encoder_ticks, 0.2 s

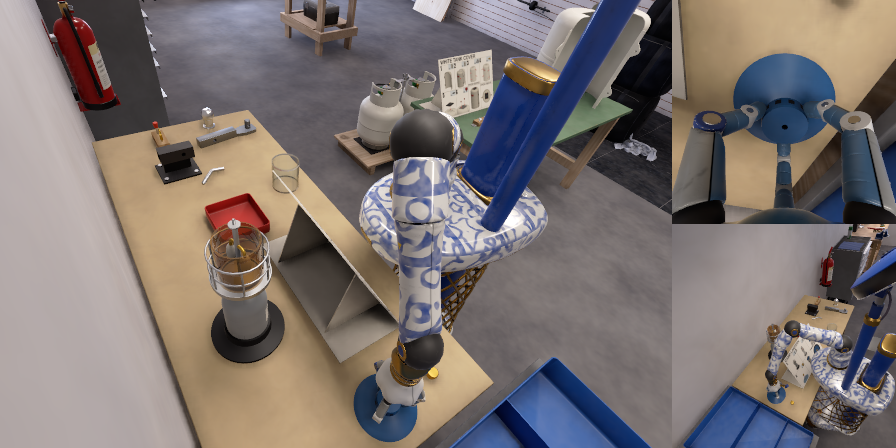R joints -38 56 22 100 -37 31 -6, 327 384 39, 0 0 -100, 0 100 0, 49, tips 0 -31 146, 28 17 146, -29 16 146. Torso joints 593. Base. Camera 616 558 839, -35 -61 -71, -91 40 10
1612,2687,2299,3189,1627,2403,1976,49,0,-31,146,28,17,146,-29,16,146,593,0,0,2048

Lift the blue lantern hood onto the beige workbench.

1609,2690,2296,3189,1625,2399,1979,34,0,-17,141,9,6,139,-8,6,138,593,0,0,2048
